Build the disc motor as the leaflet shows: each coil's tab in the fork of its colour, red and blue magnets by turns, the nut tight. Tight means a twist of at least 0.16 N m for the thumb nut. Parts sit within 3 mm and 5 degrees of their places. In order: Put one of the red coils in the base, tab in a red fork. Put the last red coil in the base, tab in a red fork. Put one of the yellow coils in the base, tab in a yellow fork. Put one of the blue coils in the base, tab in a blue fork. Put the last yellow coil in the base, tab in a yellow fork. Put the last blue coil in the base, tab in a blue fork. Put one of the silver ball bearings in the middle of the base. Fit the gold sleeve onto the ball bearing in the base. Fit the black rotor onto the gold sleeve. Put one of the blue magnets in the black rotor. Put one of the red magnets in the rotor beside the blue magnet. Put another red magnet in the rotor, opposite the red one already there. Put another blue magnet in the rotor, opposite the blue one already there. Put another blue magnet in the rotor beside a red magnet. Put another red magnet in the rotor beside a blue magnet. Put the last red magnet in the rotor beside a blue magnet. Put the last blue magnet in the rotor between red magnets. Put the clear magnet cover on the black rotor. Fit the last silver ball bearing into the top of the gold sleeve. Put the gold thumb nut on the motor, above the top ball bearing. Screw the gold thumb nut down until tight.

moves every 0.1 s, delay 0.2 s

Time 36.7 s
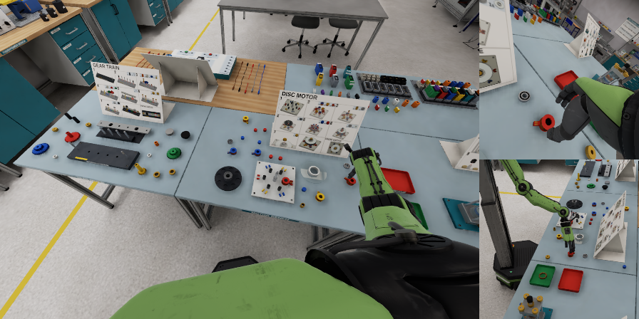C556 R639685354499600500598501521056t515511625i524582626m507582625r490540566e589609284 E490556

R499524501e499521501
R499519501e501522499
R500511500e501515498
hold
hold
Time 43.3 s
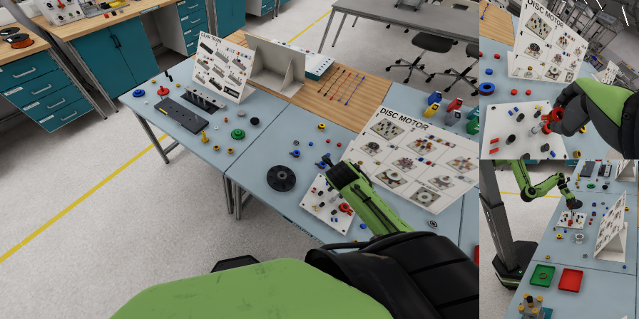C556 R602655320510599500598490518025t515525624i524564625m506566626r490542556e602609246 E490556

B500500522
hold
R501500499
hold
Rt503522494m500488495r500501499
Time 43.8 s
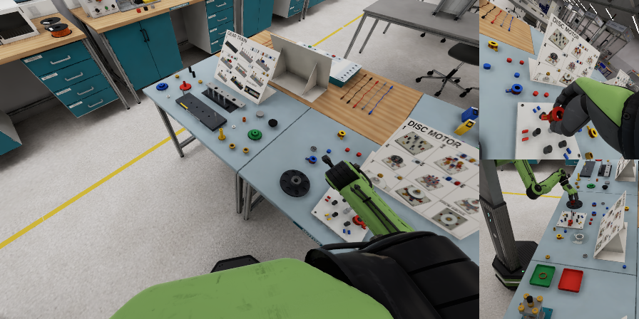C556 R602656320510599500598490518025t515525624i524564625m506566626r490542556e602609246 E490556

R499500500500501500500
hold
hold
hold
R500503500
R500506500500499501500
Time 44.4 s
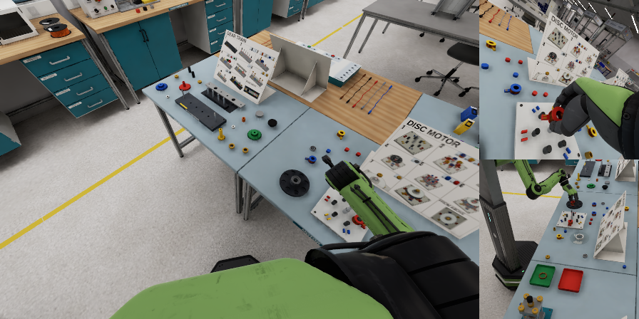C556 R602656320510599500598490517025t516525624i524564625m507566625r490543555e602609246 E490556

R499512501500498502500
R499516501500497503500
R499519501499497503500
R500520501499497503500
R499518502500497503500
